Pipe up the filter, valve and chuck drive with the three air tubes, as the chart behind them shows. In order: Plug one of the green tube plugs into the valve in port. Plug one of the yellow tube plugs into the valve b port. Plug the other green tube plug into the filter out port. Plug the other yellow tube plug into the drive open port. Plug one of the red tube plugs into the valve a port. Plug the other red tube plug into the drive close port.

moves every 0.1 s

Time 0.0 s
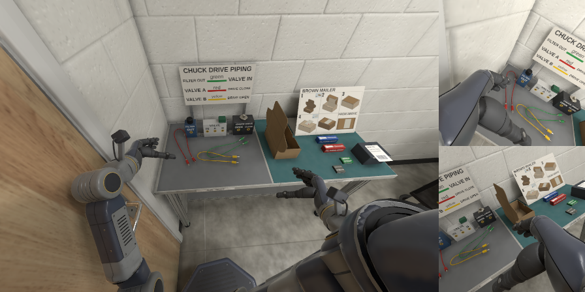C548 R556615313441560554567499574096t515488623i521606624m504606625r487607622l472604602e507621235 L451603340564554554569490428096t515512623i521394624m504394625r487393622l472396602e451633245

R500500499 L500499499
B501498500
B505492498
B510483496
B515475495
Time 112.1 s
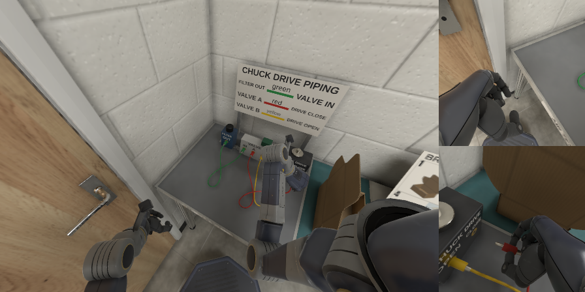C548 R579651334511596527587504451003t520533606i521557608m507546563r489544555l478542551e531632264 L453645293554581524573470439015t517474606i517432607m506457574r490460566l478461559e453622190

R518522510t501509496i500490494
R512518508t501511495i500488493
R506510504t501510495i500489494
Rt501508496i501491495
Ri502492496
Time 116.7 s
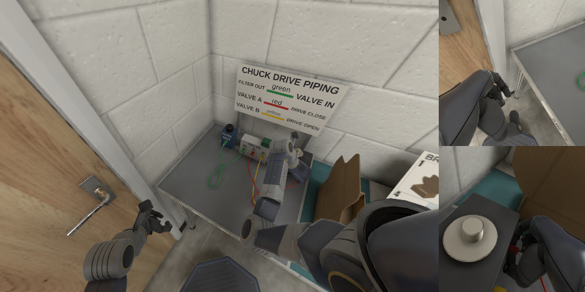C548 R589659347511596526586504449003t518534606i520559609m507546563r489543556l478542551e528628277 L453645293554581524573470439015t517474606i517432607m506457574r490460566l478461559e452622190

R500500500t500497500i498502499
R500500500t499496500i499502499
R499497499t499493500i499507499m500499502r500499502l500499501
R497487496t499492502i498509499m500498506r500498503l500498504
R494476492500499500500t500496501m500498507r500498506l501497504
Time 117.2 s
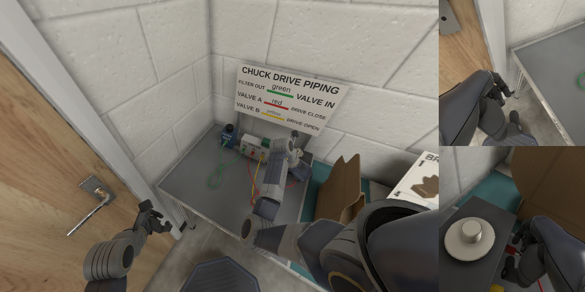C548 R588655346511596526586504449015t517526606i517568607m507544567r490542559l478540553e528628277 L453645293554581524573470439015t517474606i517432607m506457574r490460566l478461559e452622190

R484472488500494500500i499502500m500499507r500499504l501499505
R473472484500490500500m500500506r500500504
R465477481500488500500l501500503
R461484480500487500500r500500502
R462489481500487500500r500500502l500500502
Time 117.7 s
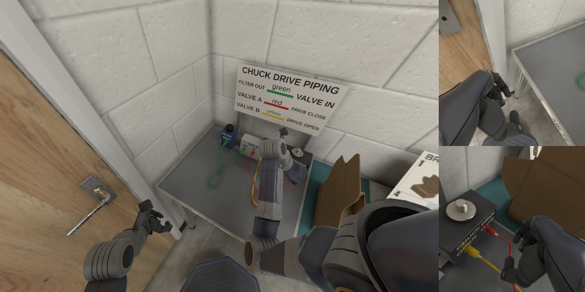C548 R571643338506596528595503468015t517526607i517568608m507543574r490541564l479539558e529631266 L453645293554581524573470439015t517474606i517432607m506457574r490460566l478461559e453622190

R464491483499488500500
R469493485499490501500r500499501l500500501
R475495488500492501500
R486497493500495500500r500499501
R496499497
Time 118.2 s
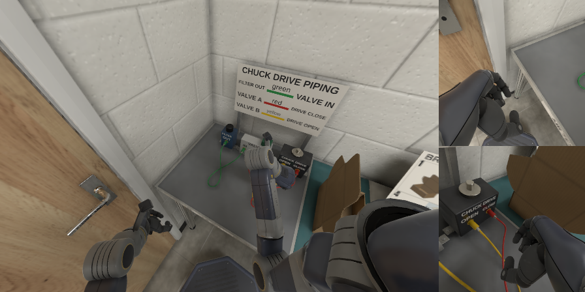C548 R558640332502596529598503482015t517526607i517568608m507543574r490540566l478539559e535634257 L453645293554581524573470439015t517474606i517432607m506457574r490460566l478461559e453622190

hold
hold
R495494494503494498500t499492501i499508500
R490489488506489495500t498488503i498512503
R489487485507487494500t498489503
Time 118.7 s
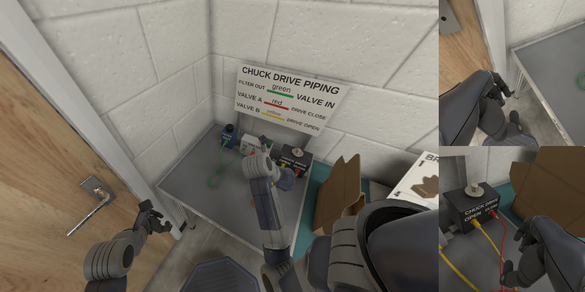C548 R555637329503594534600499493028t516517609i516577609m507543574r490540566l478539559e541635253 L453645293554581524573470439015t517474606i517432607m506457574r490460566l478461559e453622190

R490487485507486495500
R490488486507486495500
R490489487507486495500t500499500
R490488487508487496500
R490488486508487497500e542491494
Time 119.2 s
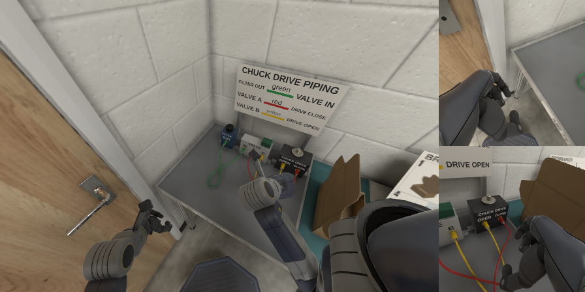C548 R549631322501588548598489518033t515514610i515580611m507543574r490540566l478539559e561633244 L453645293554581524573470439015t517474606i517432607m506457574r490460566l478461559e452622190

R490488486508486497500
R491489487508487497500
R494493492505492499500
hold
R499500500500500500500
